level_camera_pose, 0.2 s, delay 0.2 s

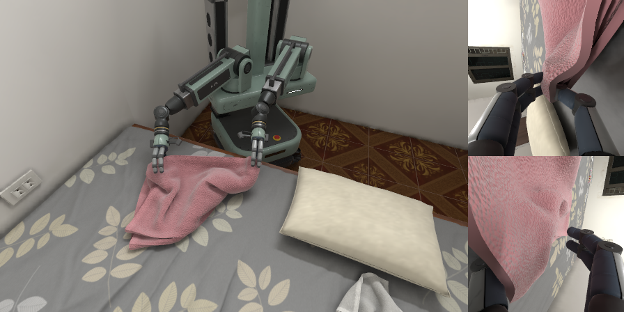R -280 717 592, 8 48 -87, 4 -88 -48, 65, tips 0 -42 146, 12 40 147, -12 40 147. L 92 675 598, -11 34 -93, 4 94 34, 0, tips 0 8 146, 12 -8 147, -12 -6 147. Camera 775, 1 73 69, 100 -1 0
R430679398508548413504412452065t500500500i500500500m500500500 L523669399489534407504594534000t500500500i500500500m500500500

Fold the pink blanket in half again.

R429679399508547412504412453065t500501499 L524669399490534406503594534000t500471482i500522489m500524487
